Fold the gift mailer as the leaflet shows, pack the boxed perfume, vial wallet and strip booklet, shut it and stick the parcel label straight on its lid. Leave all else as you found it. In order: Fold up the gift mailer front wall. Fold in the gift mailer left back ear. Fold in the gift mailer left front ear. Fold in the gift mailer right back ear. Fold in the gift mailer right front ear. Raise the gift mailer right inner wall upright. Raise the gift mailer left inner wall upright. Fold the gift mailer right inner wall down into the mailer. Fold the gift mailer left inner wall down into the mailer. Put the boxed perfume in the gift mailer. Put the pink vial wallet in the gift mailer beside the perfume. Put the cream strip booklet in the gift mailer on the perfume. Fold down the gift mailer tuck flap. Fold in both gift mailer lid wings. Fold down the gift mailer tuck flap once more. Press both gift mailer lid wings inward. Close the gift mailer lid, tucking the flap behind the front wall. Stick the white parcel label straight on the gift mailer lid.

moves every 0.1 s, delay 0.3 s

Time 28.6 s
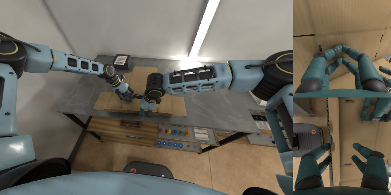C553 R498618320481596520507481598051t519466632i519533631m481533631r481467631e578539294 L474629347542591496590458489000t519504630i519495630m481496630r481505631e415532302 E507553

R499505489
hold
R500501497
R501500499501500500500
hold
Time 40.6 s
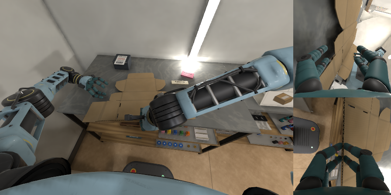C553 R500601296477592533494465594000t519496631i519509631m481507630r481494630e584524287 L438617350590533474539410519069t519543631i519458631m481457631r481543631e405573294 E507553

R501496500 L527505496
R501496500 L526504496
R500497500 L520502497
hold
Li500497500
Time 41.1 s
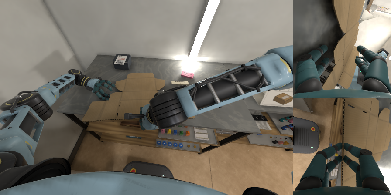C553 R500599297477592533494465594000t519496631i519509631m481507630r481494630e584524287 L448620350590534474539410519068t519543631i519458631m481457631r481543631e403575292 E507553

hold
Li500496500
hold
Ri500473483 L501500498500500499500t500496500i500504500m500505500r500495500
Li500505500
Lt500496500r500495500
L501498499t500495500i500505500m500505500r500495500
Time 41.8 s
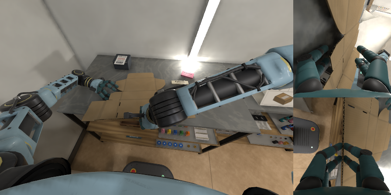C553 R500599297477592533494465594000t519496631i519509631m481507630r481494630e584524287 L450621349590534474539410519067t519543631i519460631m481457631r481543631e403575292 E507553

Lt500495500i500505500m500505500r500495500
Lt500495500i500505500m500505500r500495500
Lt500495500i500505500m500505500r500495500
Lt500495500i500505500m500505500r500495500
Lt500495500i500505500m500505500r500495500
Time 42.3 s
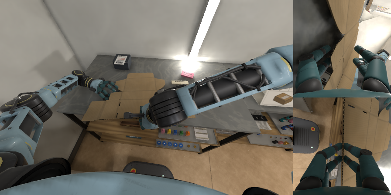C553 R500599297477592533494465594000t519496631i519509631m481507630r481494630e584524287 L450621349591533474538410519053t519536631i519466631m481465631r481535631e403575291 E507553

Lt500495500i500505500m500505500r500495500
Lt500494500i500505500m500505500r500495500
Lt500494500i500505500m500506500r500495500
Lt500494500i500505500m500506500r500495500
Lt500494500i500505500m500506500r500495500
